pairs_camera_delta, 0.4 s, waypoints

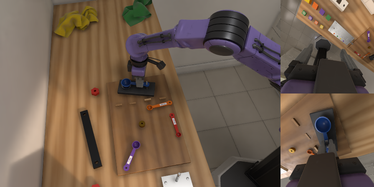R -1 -47 986, 2 60 80, 13 -79 59, 14. L 215 296 401, 2 57 82, -59 -66 47, 94. Base. Camera 848, -2 -57 -82

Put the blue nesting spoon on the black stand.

R: position x=+2 y=+3 z=+5 rotation rx=+0.0 ry=+0.1 rz=-0.1 grip=-13 | L: position x=+0 y=+0 z=+0 | base forward=+0 left=+0 turn_left=+0.0
